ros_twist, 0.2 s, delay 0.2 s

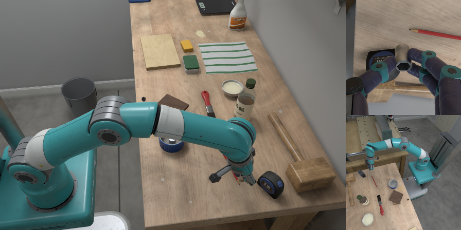R 612 -75 95, 28 13 -95, -41 91 0, 10, tips 0 -15 122, 10 11 123, -10 9 123. Camera 360 -470 813, 9 66 -74, 99 -13 0

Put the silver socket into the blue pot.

twist: {linear: {x: -0.135, y: 0.175, z: 0.006}, angular: {x: -0.01, y: 0.01, z: 0.36}}
gripper: {position: 0.000}
thumb: {thumb_x: 0.000, thumb_y: 0.000, thumb_z: 0.000}
index: {index_x: 0.000, index_y: 0.000, index_z: 0.000}
middle: {middle_x: 0.000, middle_y: 0.000, middle_z: 0.000}
